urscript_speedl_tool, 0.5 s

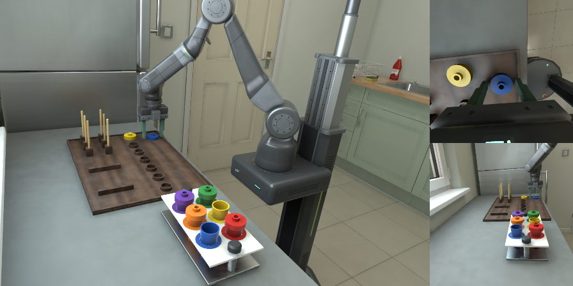R -208 497 1218, 1 100 1, 88 -1 48, 62. Base. Camera 523, 4 39 92, 100 -9 0

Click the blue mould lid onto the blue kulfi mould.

speedl(in_tool([0.001, 0.000, 0.000, 0.00, 0.00, 0.00]), a=5)
rq_move(237)
set_base([0.000, 0.000, 0.000])
